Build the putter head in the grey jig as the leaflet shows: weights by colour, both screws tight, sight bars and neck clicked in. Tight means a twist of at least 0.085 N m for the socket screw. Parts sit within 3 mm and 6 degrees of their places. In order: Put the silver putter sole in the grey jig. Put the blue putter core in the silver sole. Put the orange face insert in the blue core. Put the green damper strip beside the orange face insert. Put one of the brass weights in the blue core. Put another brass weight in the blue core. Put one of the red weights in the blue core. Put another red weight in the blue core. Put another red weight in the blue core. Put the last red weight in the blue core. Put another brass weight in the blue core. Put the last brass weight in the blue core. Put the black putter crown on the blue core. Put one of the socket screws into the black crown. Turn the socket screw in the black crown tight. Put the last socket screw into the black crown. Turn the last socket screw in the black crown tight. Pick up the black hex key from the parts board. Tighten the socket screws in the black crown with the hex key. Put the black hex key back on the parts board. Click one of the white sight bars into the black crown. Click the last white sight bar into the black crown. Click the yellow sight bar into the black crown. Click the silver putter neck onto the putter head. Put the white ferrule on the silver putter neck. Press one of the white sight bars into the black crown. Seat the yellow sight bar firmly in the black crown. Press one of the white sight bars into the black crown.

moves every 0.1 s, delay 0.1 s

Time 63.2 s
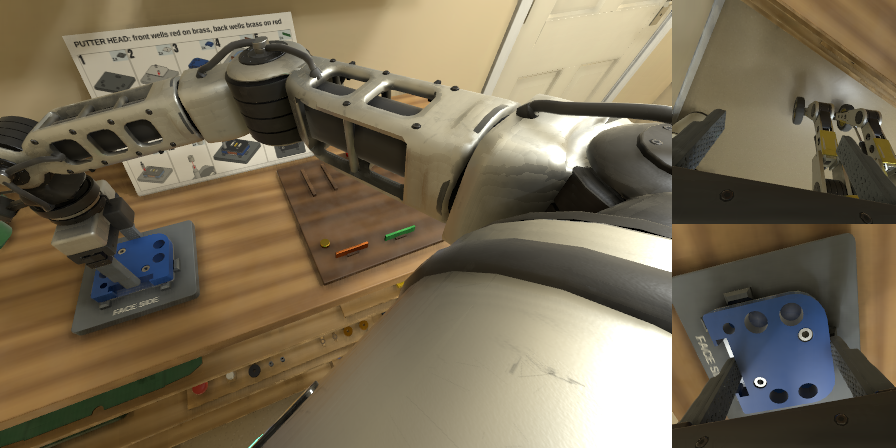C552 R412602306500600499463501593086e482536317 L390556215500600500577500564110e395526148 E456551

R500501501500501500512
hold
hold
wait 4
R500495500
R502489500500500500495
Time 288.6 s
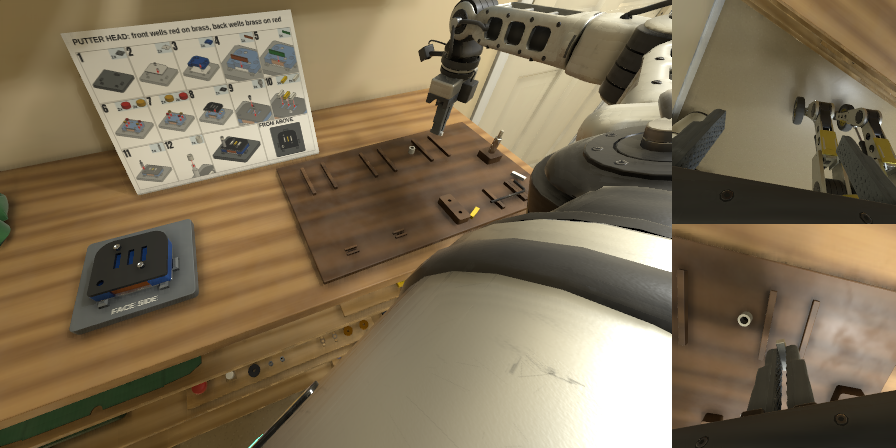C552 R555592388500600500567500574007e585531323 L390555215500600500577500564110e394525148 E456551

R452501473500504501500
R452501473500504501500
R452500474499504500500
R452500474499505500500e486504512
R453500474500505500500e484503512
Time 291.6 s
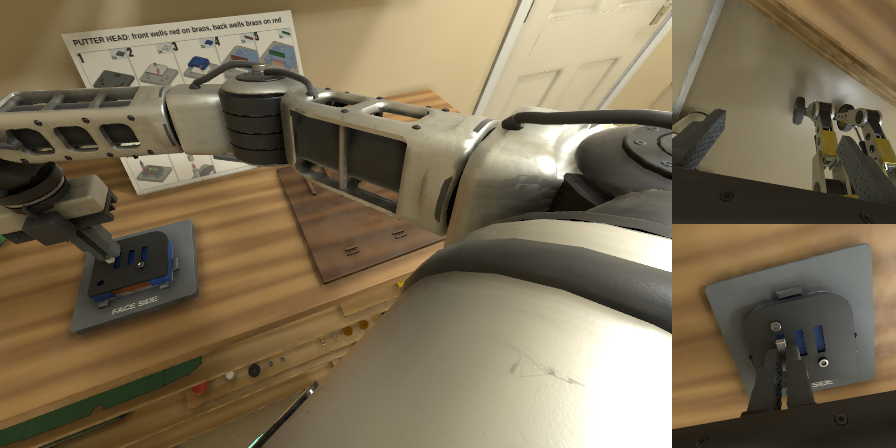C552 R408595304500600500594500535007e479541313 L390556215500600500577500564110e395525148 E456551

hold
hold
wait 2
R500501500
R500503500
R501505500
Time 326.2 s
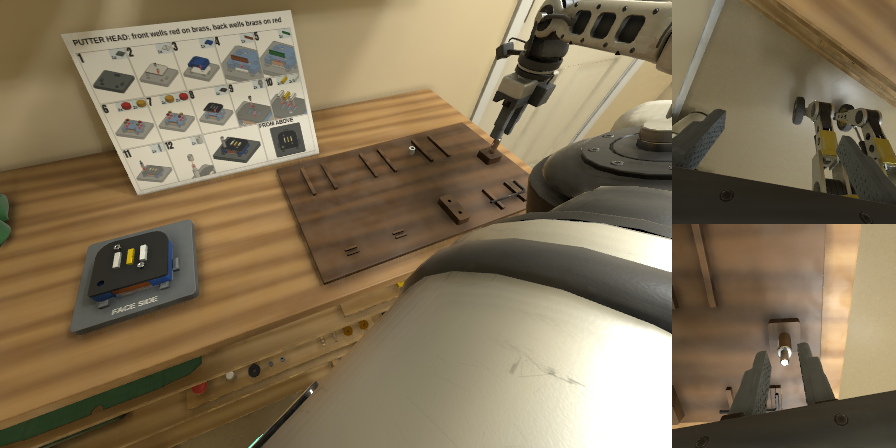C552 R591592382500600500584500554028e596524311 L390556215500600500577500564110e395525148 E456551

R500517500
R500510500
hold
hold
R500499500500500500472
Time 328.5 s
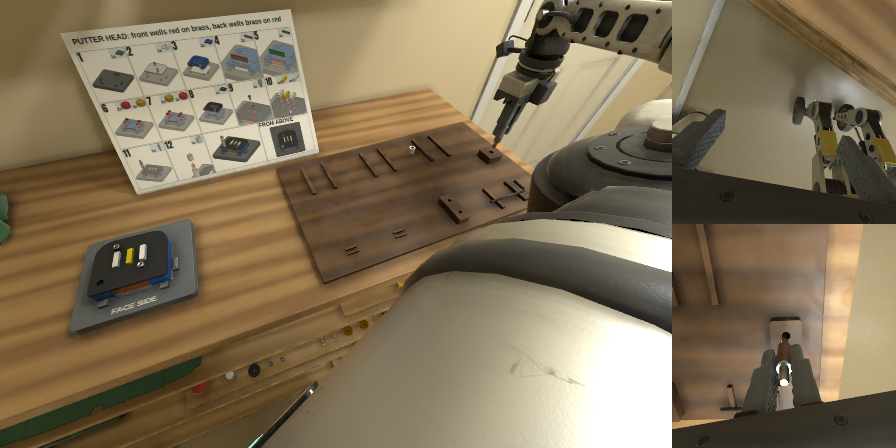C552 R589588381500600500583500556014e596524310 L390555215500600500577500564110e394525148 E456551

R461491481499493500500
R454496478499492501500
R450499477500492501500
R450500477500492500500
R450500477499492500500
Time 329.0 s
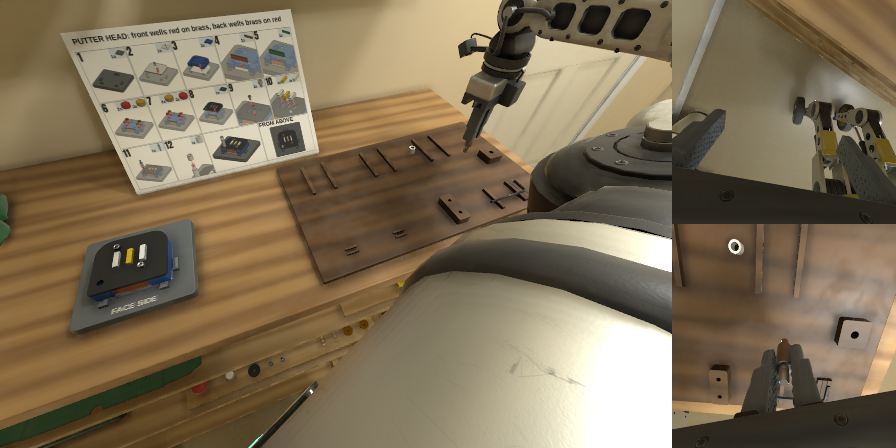C552 R564585369500600501573499568014e599522306 L390555215500600500577500564110e394525148 E456551

R450499477499493501500e495507509
R451499477500493501500
R451499477500492500500
R451500476499492500500
R451500477500492500500
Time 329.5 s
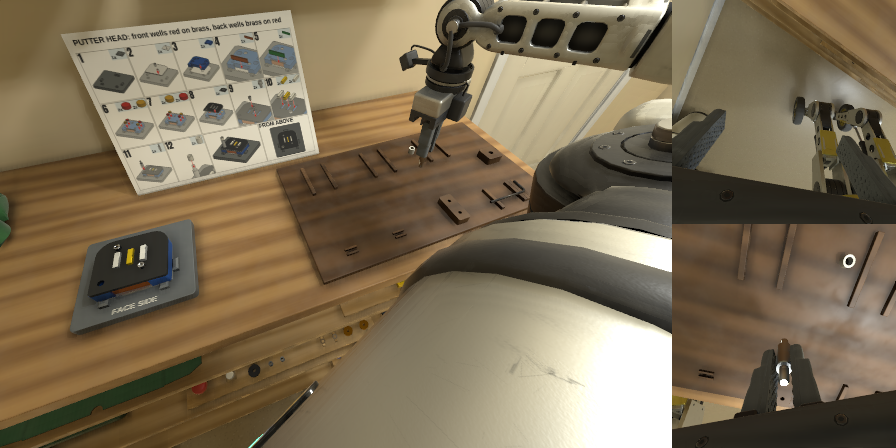C552 R539585358500600500564500577014e596525311 L390556215500600500577500564110e395525148 E456551

R452499477500492500500
R451499477499493501500
R451500477500493501500
R452500477500492500500
R451499477500492500500
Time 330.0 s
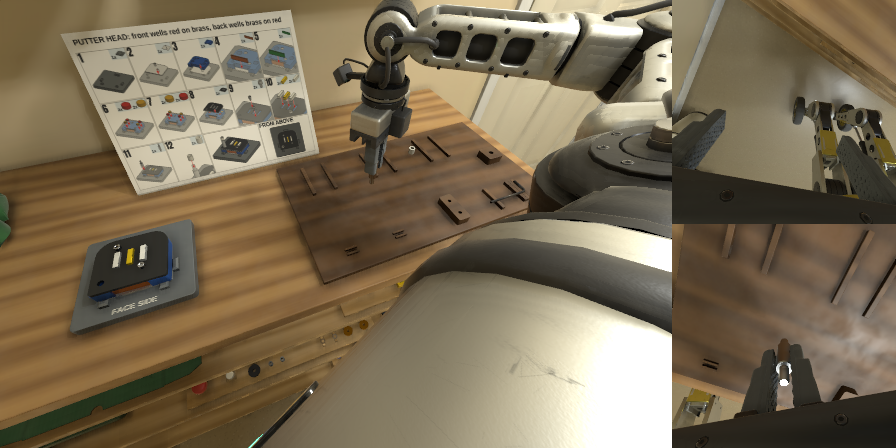C552 R513585345500600500552500585014e584531324 L390556215500600500577500564110e395525148 E456551

R451499477500492500500e457512525
R451500477500492501500
R451500477500492501500
R451500477499493500500
R451499477500493500500
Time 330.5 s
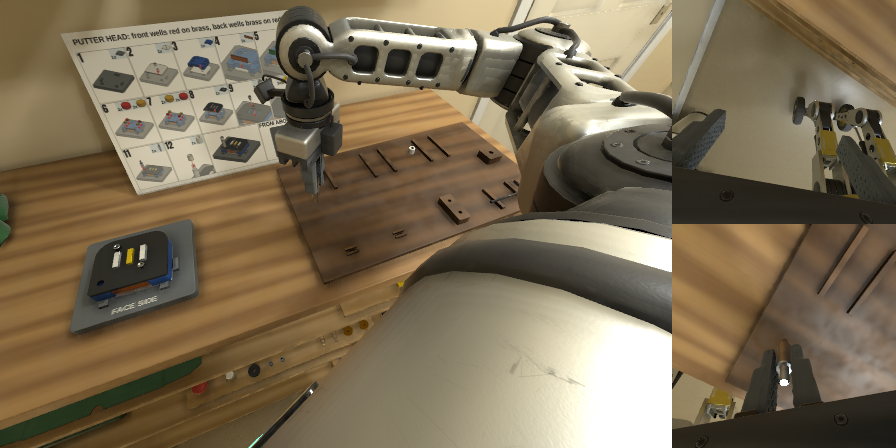C552 R483584331500600500538500593014e554539338 L390555215500600500577500564110e395525148 E456551

R451499477500492500500
R451499477500492500500
R451498477500493501500
R452499477500492501500
R452499477500492501500
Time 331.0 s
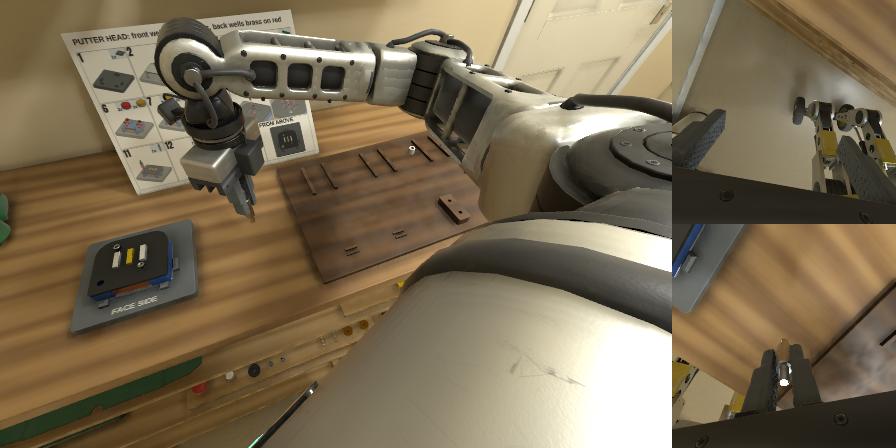C552 R459584319500600500526500597014e530542339 L390555215500600500577500564110e395525148 E456551

R451498477500492501500
R451498476500493501500
R451499476500493500500
R451500477500492501500
R451500477500492501500
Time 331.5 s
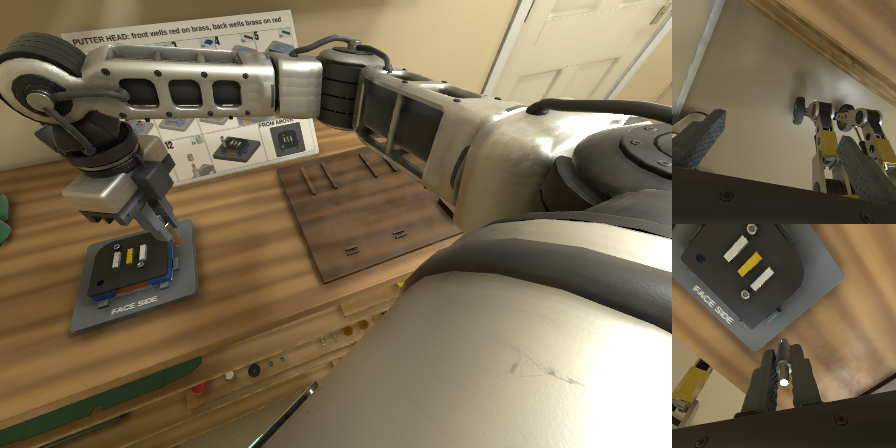C552 R432583306501600499511501599014e502541331 L390555215500600500577500564110e395525148 E456551

R451499478500492501500
R452500478500493501500
R461504482501493501500
R471507487501494501500
R484510494500497501500
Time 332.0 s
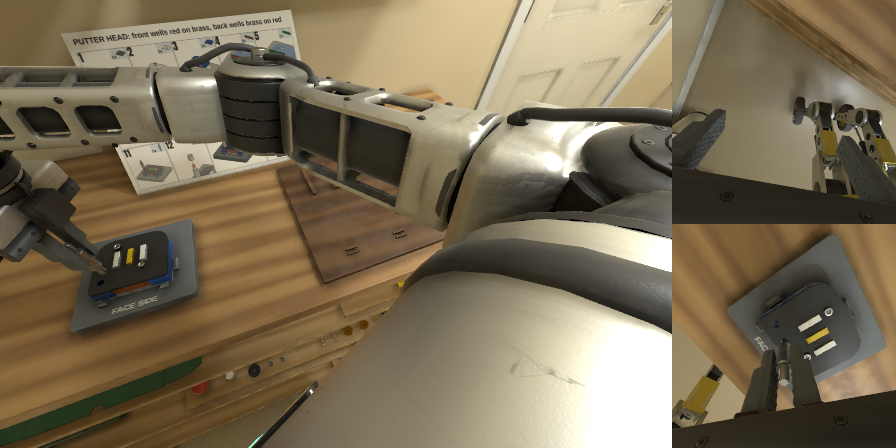C552 R407585294500600500496500600014e477537310 L390556215500600500577500564110e395525148 E456551

R495510499
R500507501
hold
hold
hold
hold
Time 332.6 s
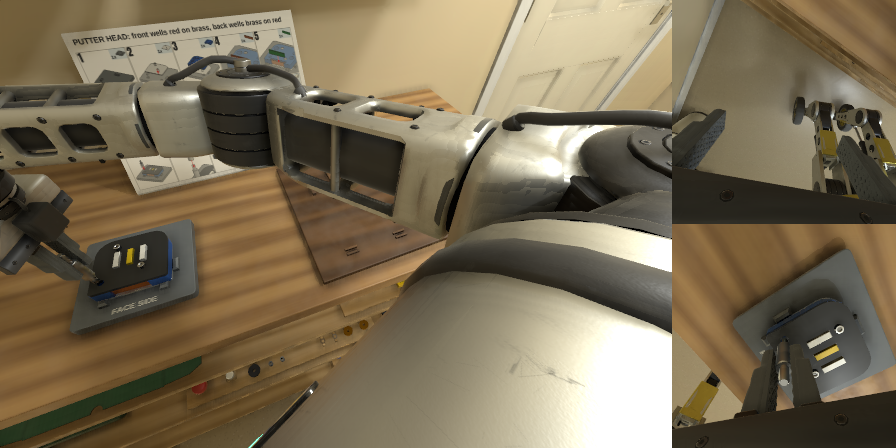C552 R406588294500600500496500600014e476538309 L390555215500600500577500564110e395525148 E456551

R501503500
R501506500
R500508500
R500507500
R500504500
hold
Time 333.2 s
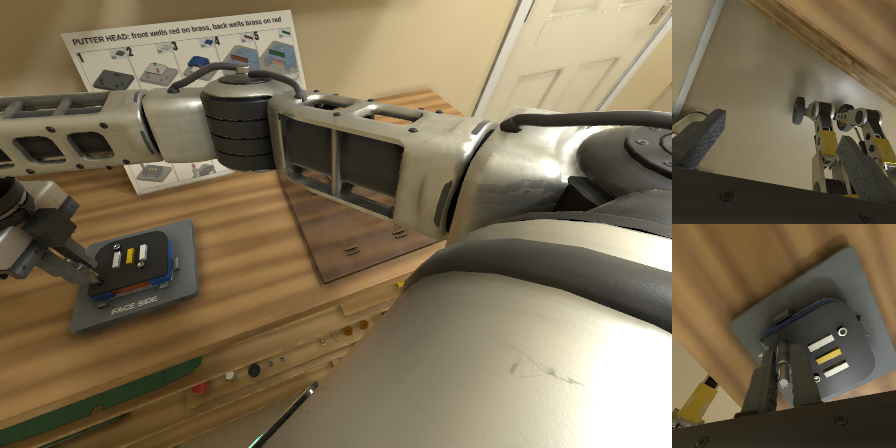C552 R406591294500600500496500600014e477540309 L390555215500600500577500564110e395525148 E456551

hold
R500503500
R500505500
R500506500
R500506500
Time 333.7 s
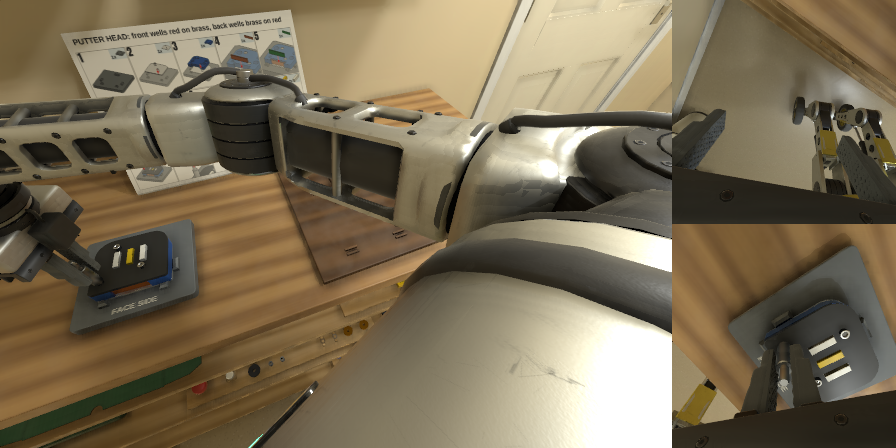C552 R406593294500600500496500600014e477541309 L390555215500600500577500564110e395525148 E456551

R501505500
R501505500
R500505500
hold
R500503500
R500501500
R500498500
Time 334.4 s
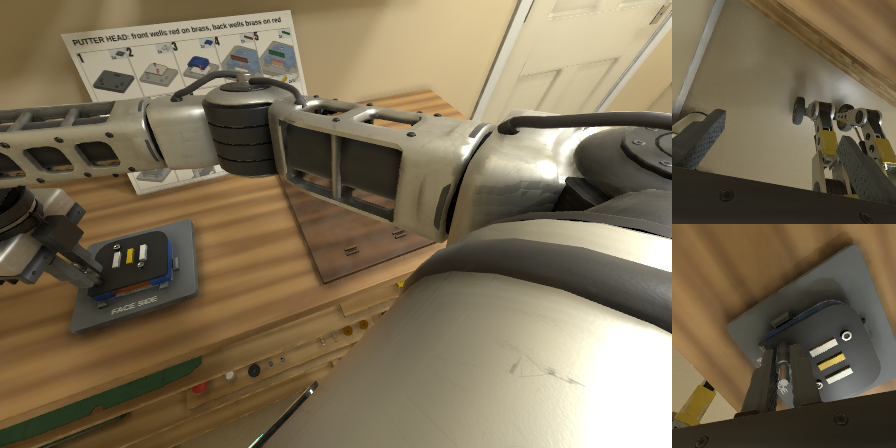C552 R406594294500600500496500600014e477541309 L390556215500600500577500564110e394525148 E456551

R500496500
hold
hold
hold
hold
hold
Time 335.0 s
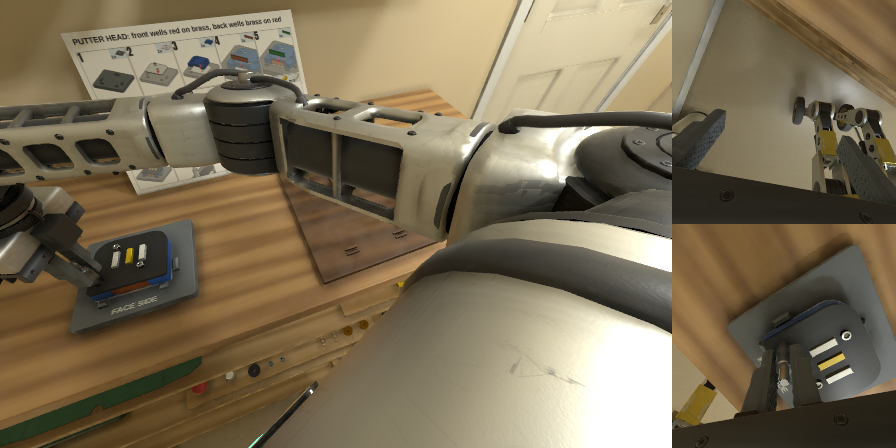C552 R406593294499600499496501600014e477541309 L390555215500600500577500564110e395525148 E456551

R500500500
R500501500
R500501500
R500500500501500500514
R500500500500500500500
hold
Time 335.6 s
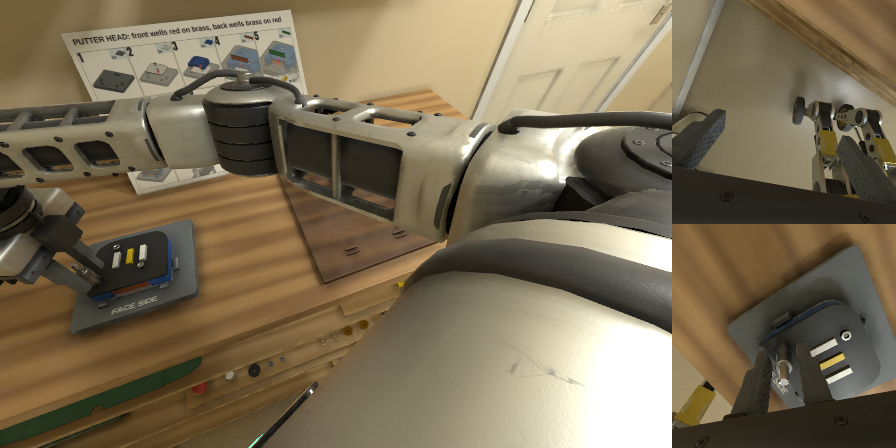C552 R406593294499600500496500600028e477541309 L390555215500600500577500564110e394525148 E456551

hold
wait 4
R501495501
R501488501
R500480501
R500476500
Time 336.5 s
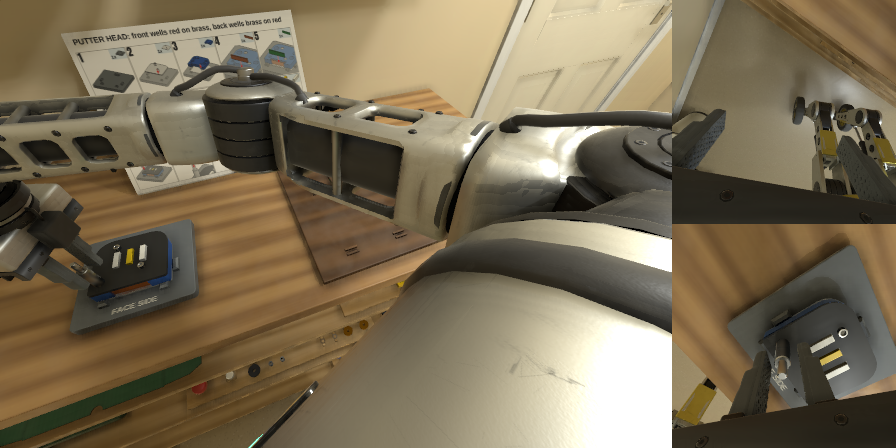C552 R406591294500600500496500600028e477540310 L390555215500600500577500564110e395525148 E456551

R502472501
R507472504
R521479513500499500500
R534488523500498500500
R542494529
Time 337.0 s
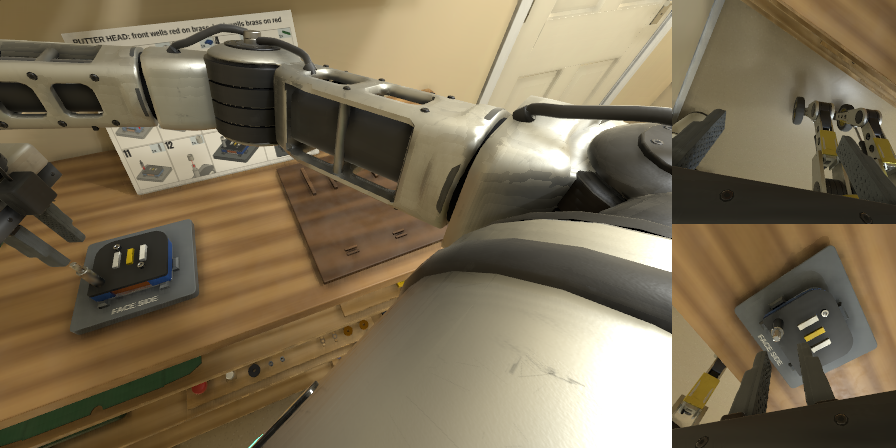C552 R413577298499600500495500600028e484534319 L390556215500600500577500564110e395525148 E456551

R544498530500499499500
R544500530500498499500e544498531
R545501529e546495528
R545501529499499499500
R544502528499498499500
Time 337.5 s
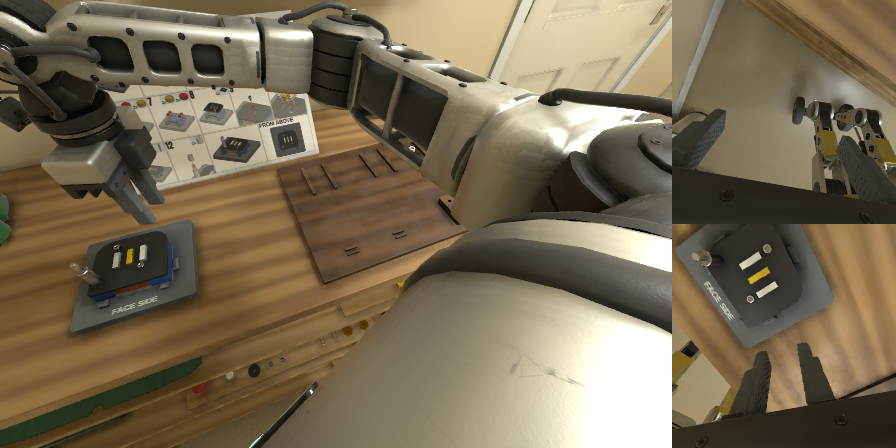C552 R436576314499600500492500600028e507533335 L390555215500600500577500564110e394525148 E456551

R543501529
R544500530500499500503
R544500530500499500500
R544501530500498499500
R543501530
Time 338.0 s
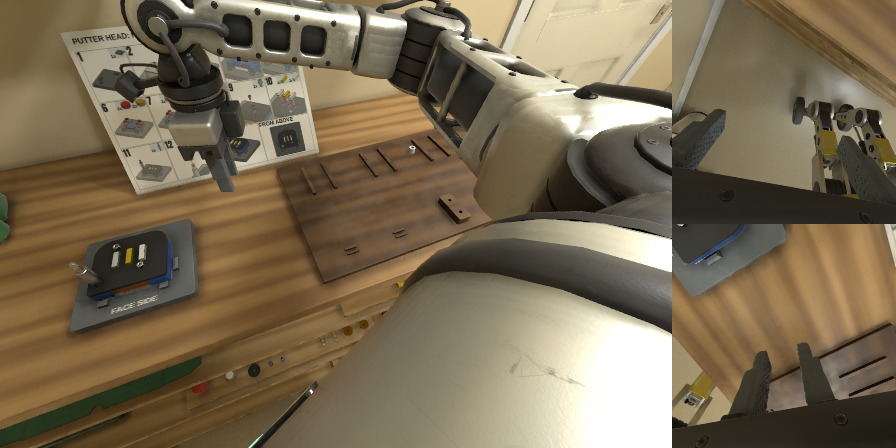C552 R460576330499600500489500599028e533534340 L390555215500600500577500564110e394525148 E456551

R543501530500499499503
R543501529500499500503
R544500529500499500495
R544499529500498499500
R544499530
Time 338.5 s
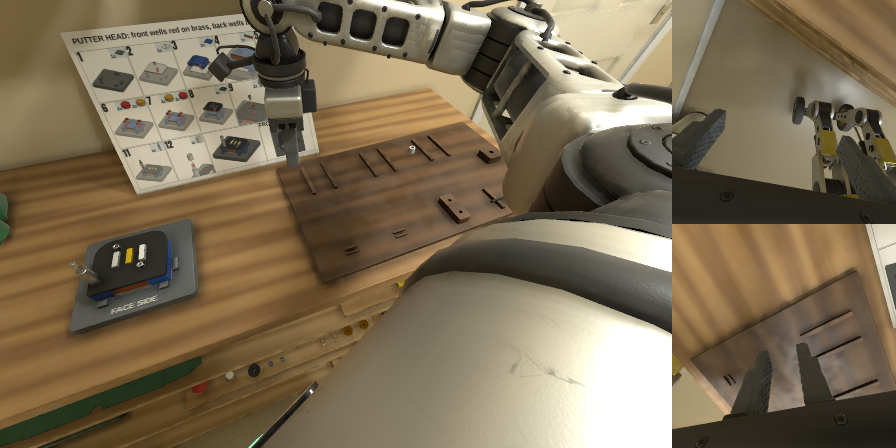C552 R484576347499600500487500599026e557533338 L390555215500600500577500564110e394525148 E456551

R544499530500499500500
R544500530500499500500
R544500530
R543500529501499500500
R544500529501498500500
